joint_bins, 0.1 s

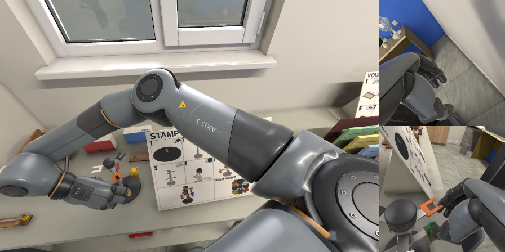R joints 99 5 -104 63 -64 106 41, 404 54 136, 23 -30 -93, -79 -61 0, 26, tips 17 25 124, 25 68 125, 6 68 125, -13 40 66. L joints 108 102 -116 100 -81 114 -14, 378 445 262, 0 0 -100, 91 -42 0, 42, tips 16 -18 123, 26 -76 124, 6 -76 124, -13 -40 67. Torso joints 620. Base. Camera 120 -40 626, 61 -35 -72, -49 -87 0

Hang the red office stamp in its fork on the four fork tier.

129 129 130 131 129 128 131 69 128 128 128 128 128 128 128 128 128 128 128 128 128 128 128 128 128 128 128 111 128 128 128 128 128 128 128 128 128 128 128 128 128 128 128 128
